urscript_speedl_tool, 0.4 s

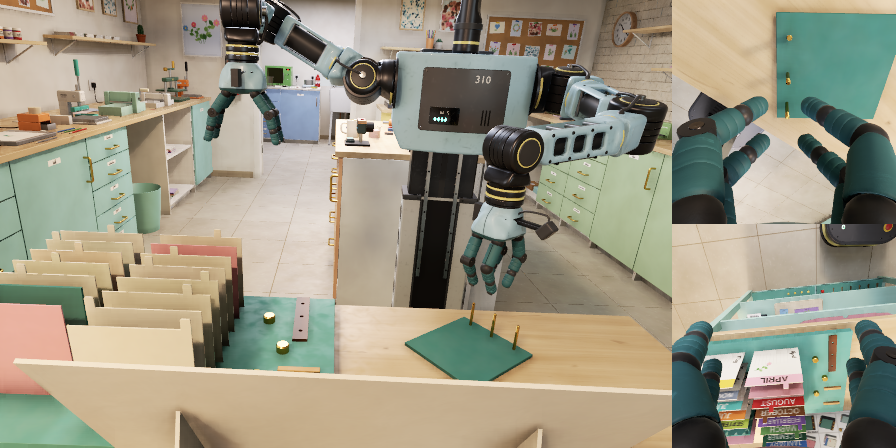R -171 141 898, 0 100 0, 100 0 -10, 112, tips 19 -66 131, 19 66 131, -19 66 131, -19 -66 131. L 276 335 702, 0 100 0, -80 0 -60, 25, tips 19 21 131, 19 -20 131, -19 -20 131, -19 20 131. Base. Camera 441, 1 33 94, 100 -4 0

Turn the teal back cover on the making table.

speedl(in_tool([0.000, 0.000, 0.000, 0.00, 0.00, 0.00]), a=5) # right
rq_move(0) # right
set_thumb([0.000, 0.000, 0.000]) # right
set_index([0.000, 0.000, 0.000]) # right
set_middle([0.000, 0.000, 0.000]) # right
set_ring([0.000, 0.000, 0.000]) # right
speedl(in_tool([0.005, 0.006, 0.051, 0.00, 0.00, 0.00]), a=5) # left
rq_move(196) # left
set_thumb([0.000, 0.000, 0.000]) # left
set_index([0.000, 0.000, 0.000]) # left
set_middle([0.000, 0.000, 0.000]) # left
set_ring([0.000, 0.000, 0.000]) # left
set_base([0.000, 0.000, 0.000])
